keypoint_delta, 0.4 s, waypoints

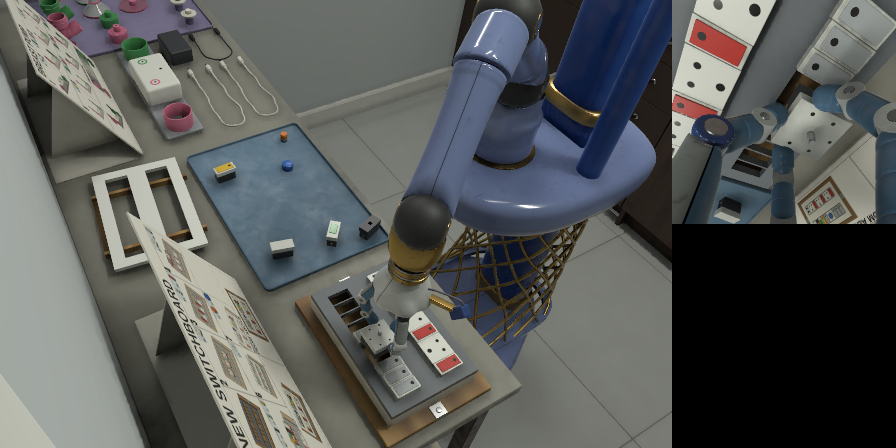R 128 826 526, -4 100 -1, -86 -4 -51, 30, tips 0 -5 146, 28 15 146, -28 15 146. Base. Camera 927, 3 74 67, 100 -5 0

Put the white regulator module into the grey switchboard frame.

R502506499488500490512500506t500503498i490496497m510496497 B500500500
